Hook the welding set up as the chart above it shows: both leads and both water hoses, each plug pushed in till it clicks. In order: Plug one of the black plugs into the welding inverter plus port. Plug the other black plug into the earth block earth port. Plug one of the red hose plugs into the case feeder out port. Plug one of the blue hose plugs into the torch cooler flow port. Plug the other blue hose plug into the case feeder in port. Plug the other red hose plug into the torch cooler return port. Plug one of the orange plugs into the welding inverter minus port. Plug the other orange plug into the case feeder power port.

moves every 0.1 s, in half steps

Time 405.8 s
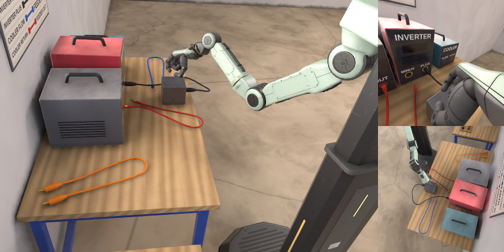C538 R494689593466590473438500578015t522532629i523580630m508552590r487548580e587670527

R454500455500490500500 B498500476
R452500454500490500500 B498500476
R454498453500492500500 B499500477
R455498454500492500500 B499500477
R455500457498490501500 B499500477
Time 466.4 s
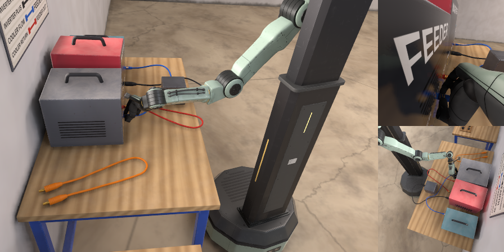C538 R443719540448585496492500600000t517543627i524570632m508554575r486552567e556671550

R477500491
hold
R474500491
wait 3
R478500493t508519491i505477486
R483498493t507517492i504479488
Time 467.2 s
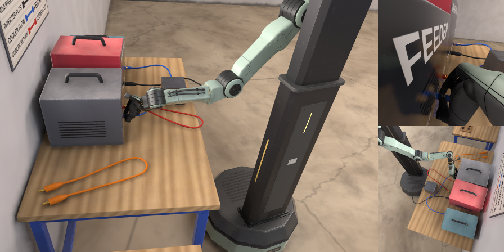C538 R443718540447585496492500600000t517543627i524570632m508554575r486552567e556672550

R489498496t507515493i504480489
R495498497t507514493i504481489
R500498497t506514494i503482490
R506500498t506513494
R510500499i503483490
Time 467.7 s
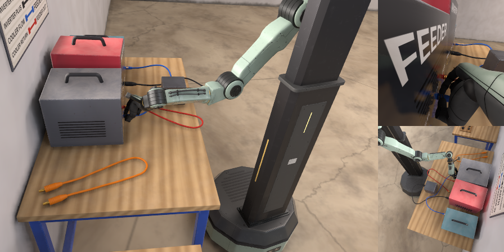C538 R444718540447585495491500600000t519542628i526569632m508554575r486552567e558673551

R510500499
R508498501i501483490
Rt503514493
R504498499502500499500
R504500499500500497500
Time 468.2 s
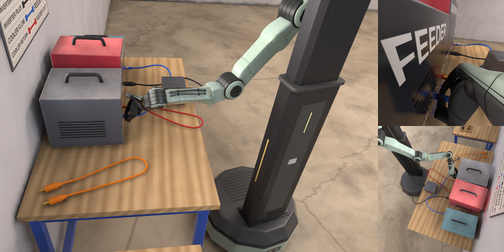C538 R444718541448585495491500600001t520542629i524569632m508554575r486552567e558674551

R506500500
hold
R506500500502500499500
hold
hold
R503498500500500500500
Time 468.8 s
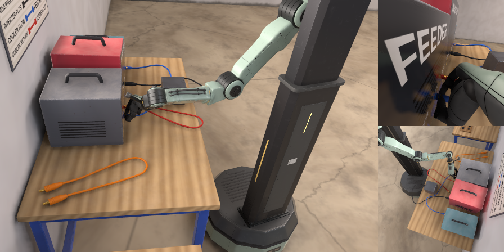C538 R444718541449586495491500600001t520542629i524569632m508554575r486552567e558673551

hold
hold
hold
R500498500500500500500
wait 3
R502500499t503510495i502488493
R503500500t501503499i501496499
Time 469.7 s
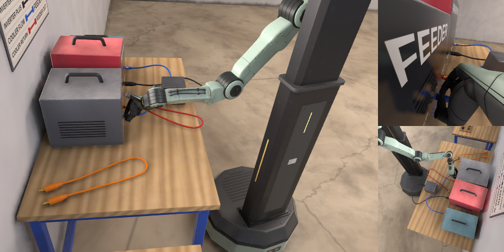C538 R444718541449586495490500600001t520542629i524569632m508554575r486552567e558673551

R503502500500502500500t500499500i500501500
hold
Rt500499500i500501500
R503502500t500499500i500501500
Rt500496500i500503500
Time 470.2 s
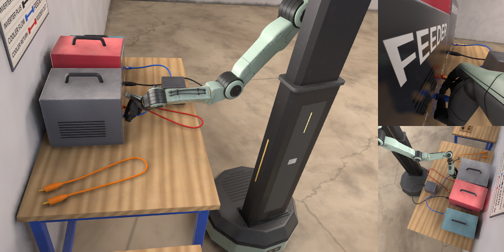C538 R445718541449586496491500600003t520540629i524571633m508554575r486552567e558673551

Rt501492501i499508498m500499505r500498504
Rt501490499i498512497m500499507r500498506
Rt502491501m500500507r500498508
Rt501497499i499504499m500500507r500499508
Rm500500506r500499506
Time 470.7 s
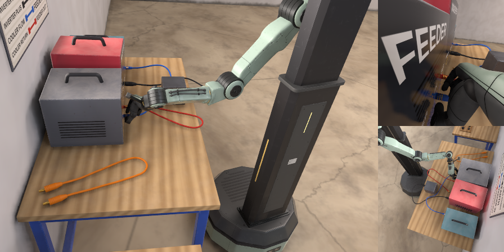C538 R445718541449586496491500600020t522529629i523583630m508553584r486549575e558673551

Rt500502499m500499505r500499505
Rm500499503r500500504
Rt501501500m500500502r500500503
R501498502
R504494502
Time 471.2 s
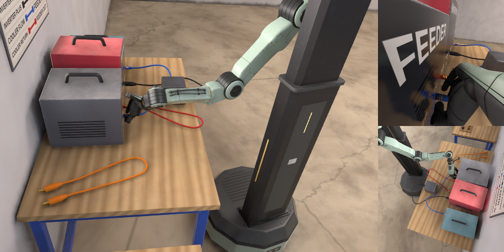C538 R445718541449586496491500600018t522531628i523583630m508553589r487548581e558673551

R507484502
R508476503r500500499
R506482500r500500498
hold
hold
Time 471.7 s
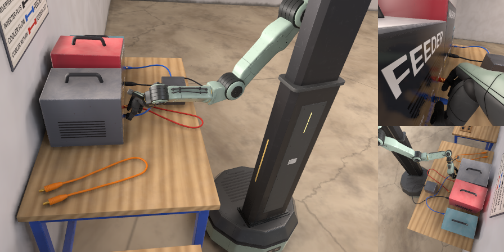C538 R447714541449586496491500600017t522531628i523583630m508553590r487548580e559674551

R501498502
R512486508t500501500
R524476519499502498500t500503499i500497499m500500498r500500498
R532476531500504497500t500501500i500497500m500499500r500500501
R531480542500506497500t500501500i500499500r500501500
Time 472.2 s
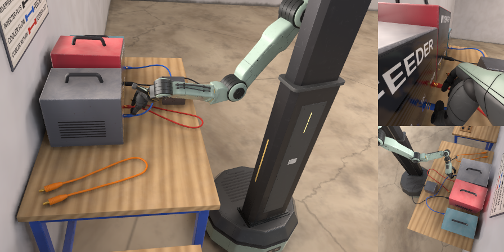C538 R452710546450586496493500600014t523533628i523580630m508552589r487548579e562678553

R521490555500510497500t500499501i500500501m500500501r500500501
R509496566500514497500t499500500i500499500
R500500577502516496500t500502499i500497499m500501497r500500498
R494500582502514496500t500501500i500499500m500501500r500499500
R493500580500514497500t500500501i500501501m500500501r500500501
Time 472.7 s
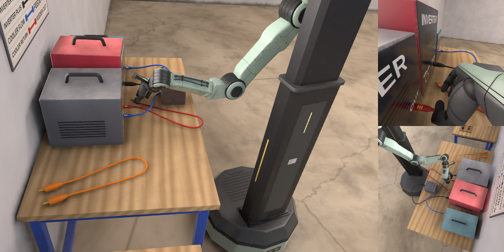C538 R453709567453588503506500600013t522534628i523579630m508553588r487548579e562680560

R491502579500516497500t500499501r500500501
R488512579499514496500
R489524576499512496500
R490534559502512496500
R493540541500512497500
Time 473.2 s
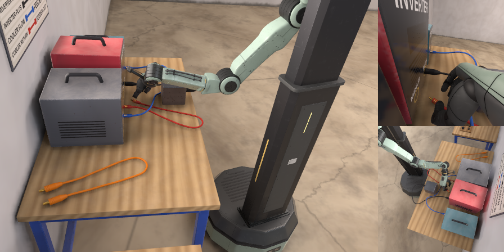C538 R451715586457590508518500598014t522533629i523580631m508553590r487548580e558678567

R497546524500508500500
R499552511500504500500
R500546506500502500500
R498534501500502500500
R500520500
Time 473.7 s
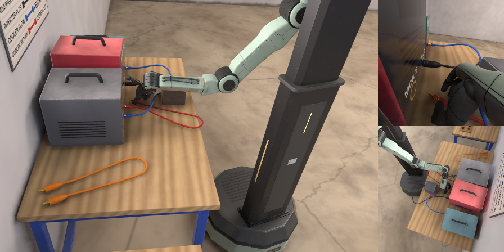C538 R450727589457590509522500597014t522533629i523580631m508553590r487548580e556677569

hold
hold
hold
hold
R500504500
R501508502
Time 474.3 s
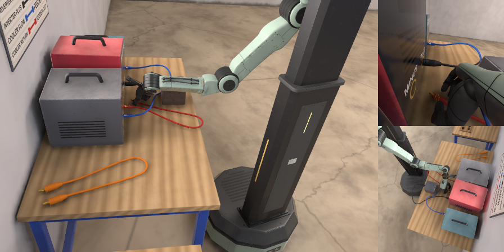C538 R450728589457590509522501598014t522533629i523580631m508553590r487548580e556677569

R501510502500502497500
R500512500
R499510498
R500510500
R500508500
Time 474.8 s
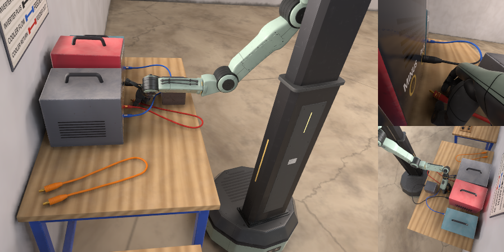C538 R450731589459591510523500597014t522533629i523580631m508553590r487548580e555676568

R500506500
R500504500
R500504500
R500504500
hold
hold
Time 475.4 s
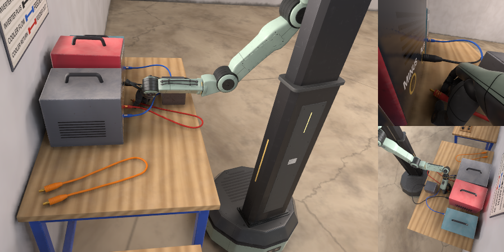C538 R450732589458590510523500597014t522533629i523580631m508553590r487548580e555676568

R500504500
hold
R500500500
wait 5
Rt500499500i500499500
hold
R501502502t500502500i500498500
Rt500505500i500495500
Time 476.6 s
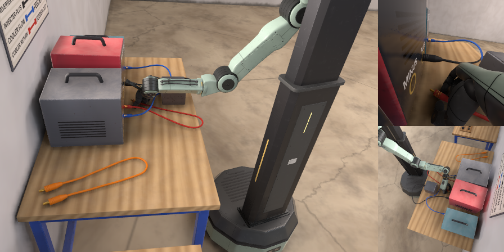C538 R450732589458590510523500597014t522532629i523579631m508553590r487548580e555676568

R500502500
Ri501495500
R500502500i501495500
Rt500502500i501495500
Ri500495500
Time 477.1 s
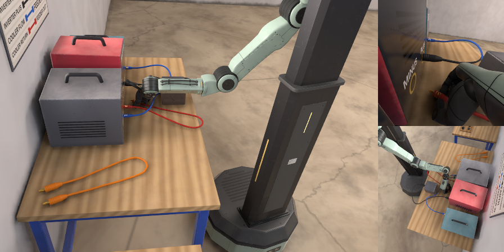C538 R450732589458590510523500597005t523538629i524571631m508553590r487548580e555676568

Rt499503500i500495500
Rt500500499i500499499m500500499
Rt500502498i501497497m500500496r500500497
R503500500t500503498r500500496
R504494502500504500500i501496499m500500496
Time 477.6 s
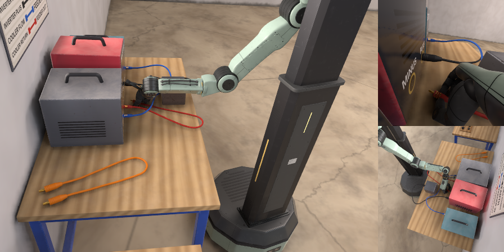C538 R450733589459591510523500597004t523538628i525569630m508553586r487549577e555676568

R504488502500506500500t500502500i500498500m500500496r500500497
R506486500500506500500m500500496r500500497
R507486502500506500500r500501497
R504488502500506500500
R504490502
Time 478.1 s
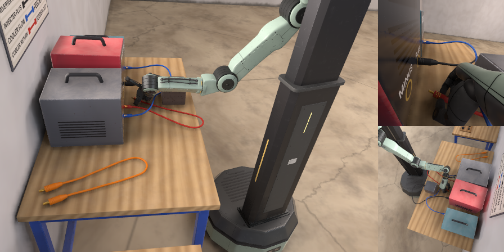C538 R452729590459591512529500596004t522538628i524569631m508553582r487549573e555675568

R503492500502504499500
R503496500
hold
hold
hold
R505488503500502500500t500503499i500497498
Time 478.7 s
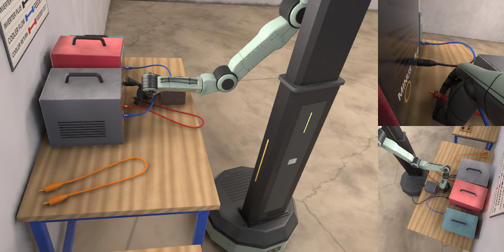C538 R452728590460591513530499595004t522538628i524569631m508553582r487549573e554675568

R511474506498504501500m500500498r500501498
R516462513498508501500t501505499i501496498m500501497
R519454516501510502500r500501497
R520454517501510502500i501495499m500501497
R518462518500512500500t501505498i501494498r500501498
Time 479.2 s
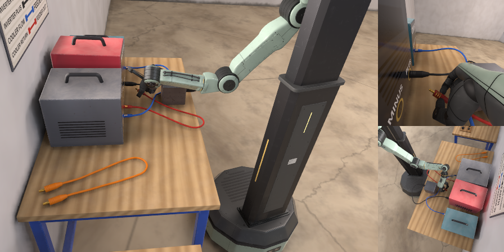C538 R457718593459590516537500593003t523539628i525569630m508554578r486551569e556677569

R517470523500510500500t501506498m500500498
R514478528501506502500t500507497i501494497r500501499
R510484536501504502500t500504498i501496498m500500499r500500499
R504486544i501497498
R500486552500502500500i500496498
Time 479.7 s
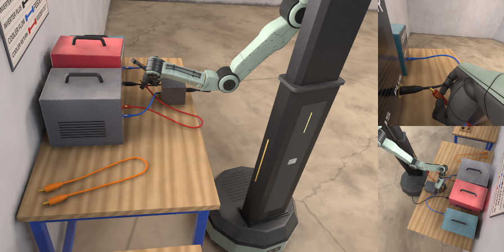C538 R460712602460590518542501591003t523539629i525568631m508554576r486552568e557678573

R496488556501504502500t500505498
R491490558t500506497i501495497
R490492556t500508497i501494497
R493494553t500508496i501493496
R496496554501498502500t500509496
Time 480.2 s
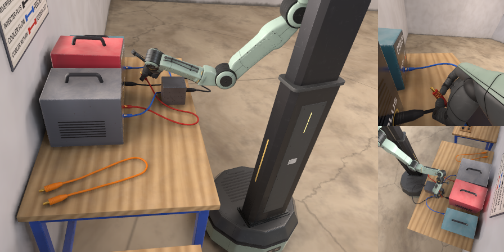C538 R458710618459589519544500590003t523539629i524568630m508554576r486551568e555677579

R496498554501494502500
R496500554501492502500
R496500554501492502500
R496498554501492502500
R493498553501492502500
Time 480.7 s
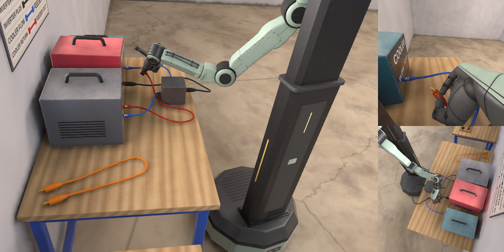C538 R456709633457589517538500592003t523539629i524568630m508554576r486551568e557678586

R493500553501492502500
R492500555501492502500
R489500554501490502500
R486500551501490502500
R485500550500490500500
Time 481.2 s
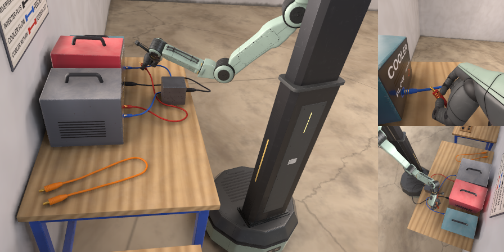C538 R453710647455588514530500595003t523539629i524568630m508554576r486551568e556677593

R483500551501486502500
R482498553501480502500
R482500553500478503500
R480504554500478503500
R479510552501478502500
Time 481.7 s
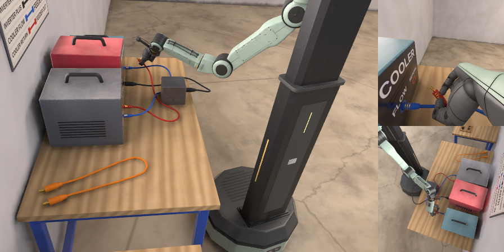C538 R448711661453588506513501599003t524539629i524568630m508554576r486551568e556674601

R476508549501478502500
R480510547500478503500
R480512544500476503500
R476514539501478502500
R473520533501480502500
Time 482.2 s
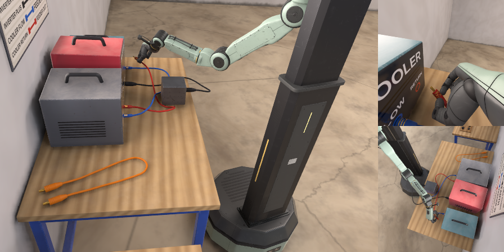C538 R442714673452588496492501600003t524539629i524568630m508554576r486551568e553669610

R474526525501482502500
R473528518501484502500t499510495
R478524511501488502500
R484518506500490500500
R491510502
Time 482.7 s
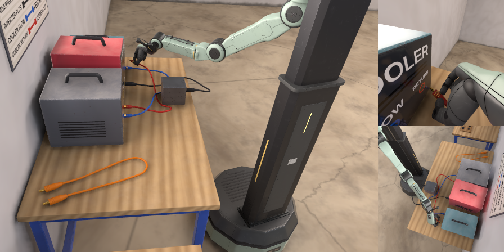C538 R436720678453588490479500598003t523539629i524568631m508554576r486551568e548661616

hold
hold
hold
R496500498
R493500495500498500500
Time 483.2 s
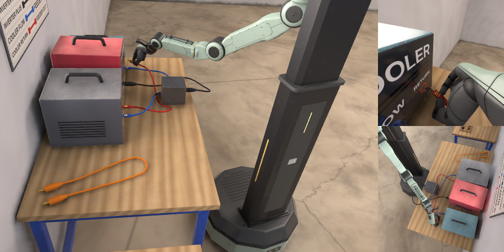C538 R435721678453588489478500598003t523539629i524568631m508554576r486551568e548661616

R492500494502496499500
R489502494500496497500
R490500495500496497500
R495500497
hold
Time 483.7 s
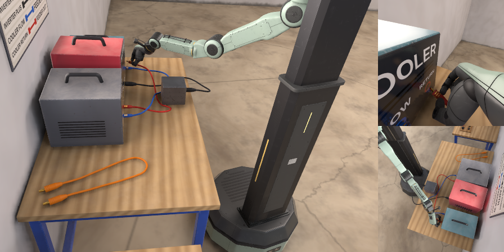C538 R433721676455589488475501597003t523539629i524568631m508554576r486551568e545658617

hold
hold
R497500500
R496500501
hold
R497500503
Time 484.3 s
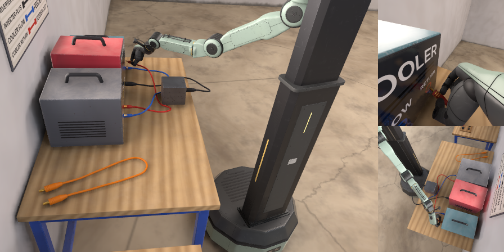C538 R432721676455589488475501597003t523539629i524568631m508554576r486551568e545657617

R497500503
R496500501
R496502498
R496498498
R497498500
